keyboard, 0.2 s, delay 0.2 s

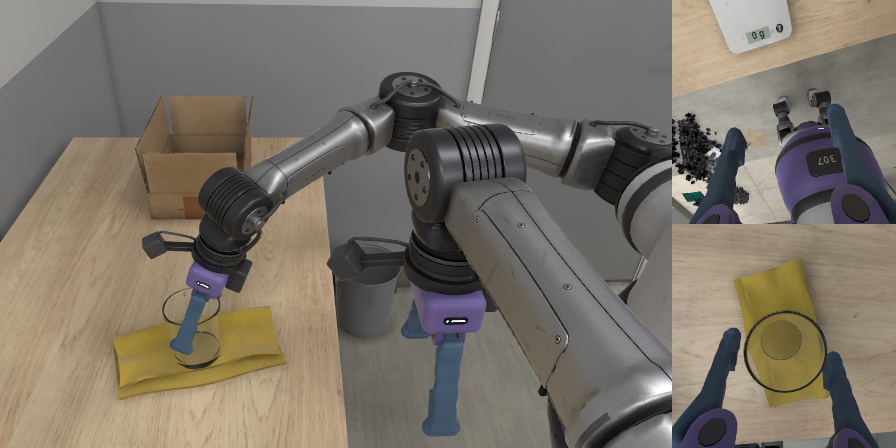R -178 580 623, -32 94 6, 18 0 98, 100. L 99 414 377, 0 100 0, -6 0 100, 100. Camera 1543, 2 56 83, 100 -3 0

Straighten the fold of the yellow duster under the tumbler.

R> d15 r34 s2
